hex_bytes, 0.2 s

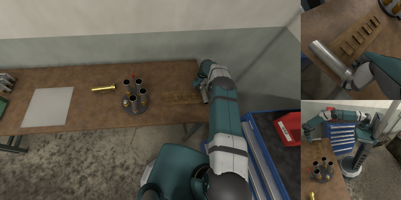R 388 878 600, 61 79 10, -79 61 -6, 25, tips 15 18 124, 16 74 125, 7 43 70. Base. Camera 1737, 0 88 48, 100 0 0

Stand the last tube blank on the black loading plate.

80D7FD7867FF7F87F5E448008008008008008008008017E9800800800
